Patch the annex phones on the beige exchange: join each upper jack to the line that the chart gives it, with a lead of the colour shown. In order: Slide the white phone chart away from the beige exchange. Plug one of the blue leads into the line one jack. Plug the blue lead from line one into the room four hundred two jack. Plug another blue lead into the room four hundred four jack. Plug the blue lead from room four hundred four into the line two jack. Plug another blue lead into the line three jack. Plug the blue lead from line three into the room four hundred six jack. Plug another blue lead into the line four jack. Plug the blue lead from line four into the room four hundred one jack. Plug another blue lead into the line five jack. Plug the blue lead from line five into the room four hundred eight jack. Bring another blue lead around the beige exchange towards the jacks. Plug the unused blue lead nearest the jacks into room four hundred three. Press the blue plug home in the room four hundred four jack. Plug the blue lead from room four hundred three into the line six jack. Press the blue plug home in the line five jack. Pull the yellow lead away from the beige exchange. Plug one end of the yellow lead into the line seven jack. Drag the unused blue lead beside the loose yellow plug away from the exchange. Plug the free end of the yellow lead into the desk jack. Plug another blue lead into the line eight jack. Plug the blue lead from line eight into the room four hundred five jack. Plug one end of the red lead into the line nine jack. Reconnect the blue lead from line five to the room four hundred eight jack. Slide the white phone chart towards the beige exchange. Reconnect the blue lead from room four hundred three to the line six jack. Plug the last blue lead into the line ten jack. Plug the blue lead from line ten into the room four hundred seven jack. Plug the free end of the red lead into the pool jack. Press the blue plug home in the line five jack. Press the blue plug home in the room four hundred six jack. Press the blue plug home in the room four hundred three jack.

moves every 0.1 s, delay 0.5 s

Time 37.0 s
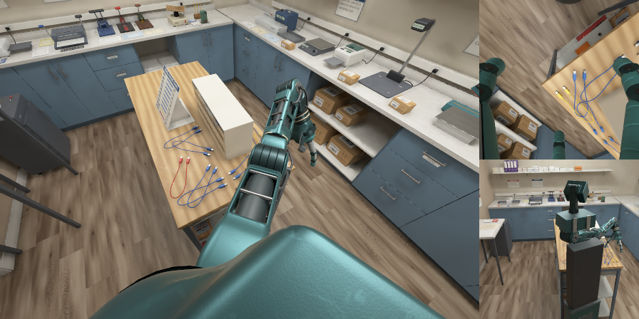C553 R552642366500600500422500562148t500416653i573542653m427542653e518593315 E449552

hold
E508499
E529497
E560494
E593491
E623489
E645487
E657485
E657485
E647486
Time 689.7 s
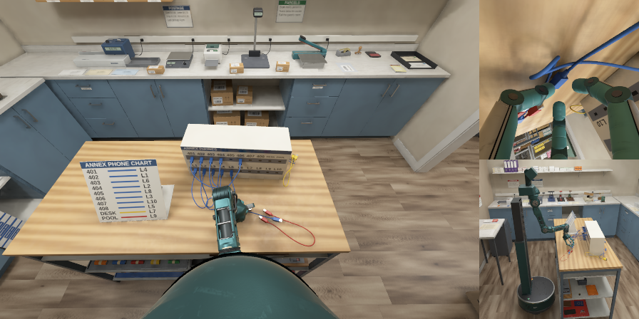C551 R508703344542575551516439578027t500484654i525514653m482510653e498650264 E500550

R504501508498499499500
R504500509498498499500
R502500506498498499500
R501500504
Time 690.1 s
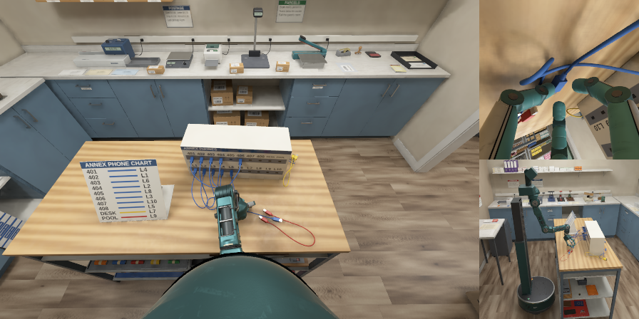C551 R509704348540575552514438578027t500484654i525514653m482510653e499649266 E500550

hold
hold
hold
R500500498499500499500
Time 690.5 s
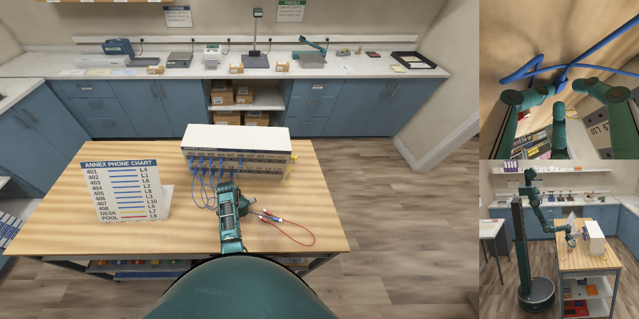C551 R511705351540576551512440579027t500484654i525514653m482510653e498648270 E500550

R499500497498501497500
R498500498497504494500
R496500499496506492500
R495500500495506491500
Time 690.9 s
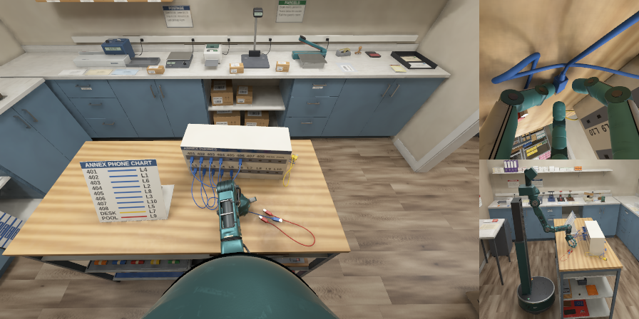C551 R511705352540576551511441580027t500484654i525514653m482510653e498647271 E500550

R495501500494506491500
R495501501494507491500
R495501501494507491500
R496501500494506491500
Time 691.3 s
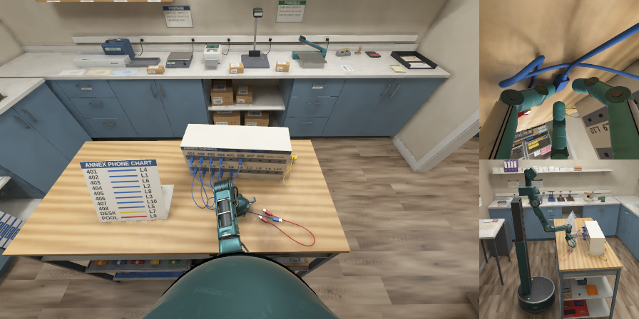C551 R510705351546575547511442581027t500484654i525514653m482510653e497647272 E500550

R496500500495505492500
R498500500497503495500
hold
R500500500
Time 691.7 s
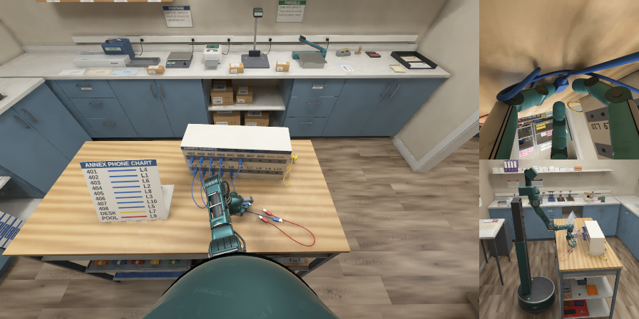C551 R509705351560571537511447584027t500484654i525514653m482510653e493643281 E500550

hold
hold
R500500499
R499500497500501500500
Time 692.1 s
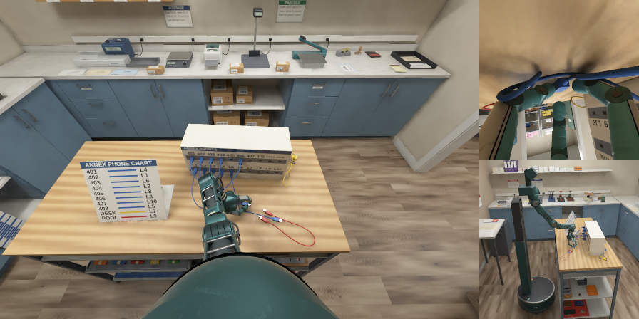C551 R508705350569567529511451587027t500484654i525514653m482510653e488637289 E500550

R498501497500503501500
R497500499499505502500
R497500501499506502500
R497499502499506501500
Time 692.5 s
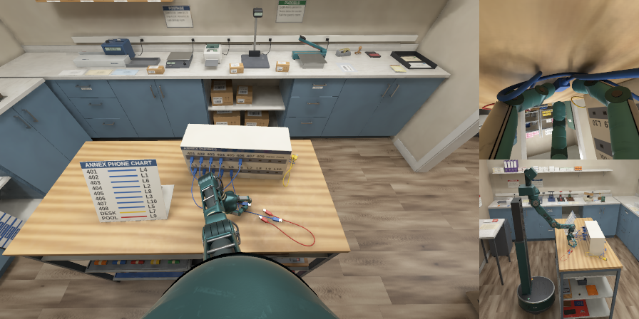C551 R508705351569567529511451587027t500484654i525514653m482510653e488637289 E500550

R497500502500505501500
R497500503500504501500
R499501503
R500500503
